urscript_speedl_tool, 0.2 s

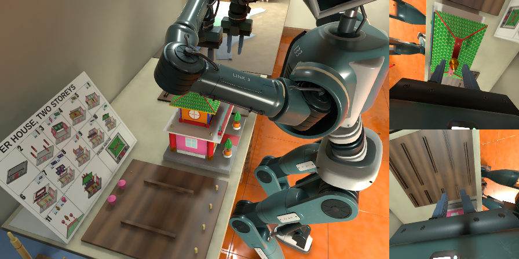R 155 548 1110, 0 100 0, 95 0 -31, 30. L 21 463 832, 1 100 0, -95 1 30, 40. Base. Camera 749, 0 65 76, 100 0 0

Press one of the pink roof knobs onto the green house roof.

speedl(in_tool([0.000, 0.000, 0.000, 0.00, 0.00, 0.00]), a=5) # right
rq_move(185) # right
speedl(in_tool([0.014, 0.013, -0.131, 0.00, 0.00, 0.00]), a=5) # left
rq_move(150) # left
set_base([0.000, 0.000, 0.00])
